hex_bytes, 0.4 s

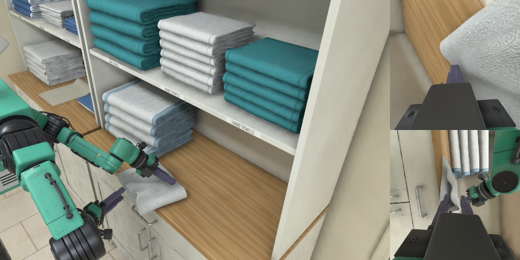R -257 766 760, 46 13 88, 27 -96 0, 28. L -85 780 843, 70 71 7, -71 70 -7, 0. Camera 810, 0 55 84, 100 0 0

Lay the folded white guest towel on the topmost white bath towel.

800800800800800800A4E7D26EA91686482181DFFF
